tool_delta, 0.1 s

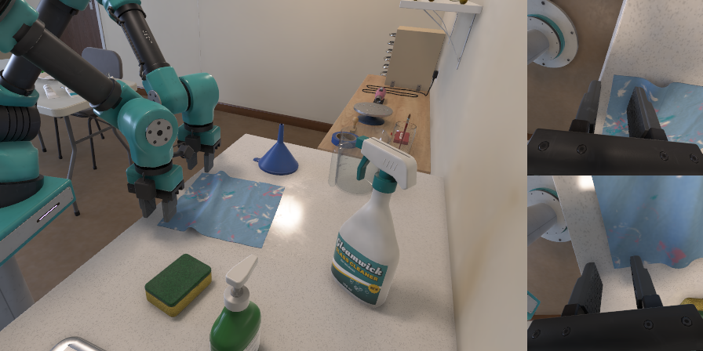R -194 430 569, 0 100 0, 97 0 -25, 37. L -141 427 771, 0 100 0, 97 0 -25, 34. Camera 1373, 3 51 86, 100 -5 0

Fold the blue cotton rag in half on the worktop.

R501501518500500500500 L501501519500500500500
